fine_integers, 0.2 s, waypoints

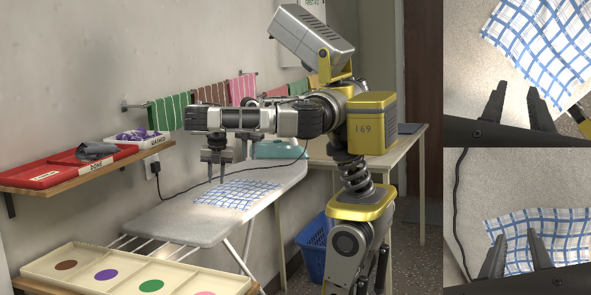R 498 -208 988, 10 0 -99, -99 -1 -10, 30. L 468 85 983, 17 -2 -99, -87 -47 -14, 30. Base. Camera -519 1483 1513, 55 -80 -24, -84 -54 -10
49786,-20799,98809,-21777,21611,-1123,2961,46830,8512,98253,-26280,15722,-2344,2974,0,0,0

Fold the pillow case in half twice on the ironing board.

51198,-20625,97175,-21814,21659,-1017,2962,49234,7729,96771,-25134,17723,-1840,2974,13,-1,-1
